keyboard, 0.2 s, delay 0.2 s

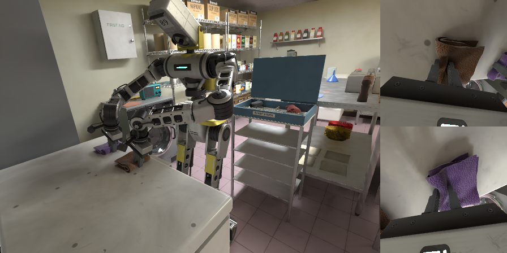R -410 397 840, -24 94 22, -69 -33 64, 22. L -243 397 690, -25 94 22, -69 -33 64, 21. Base. Camera 1266, -2 34 94, 100 6 0

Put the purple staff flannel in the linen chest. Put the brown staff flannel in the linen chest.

R> x10 L> a1 f1 w1 x10
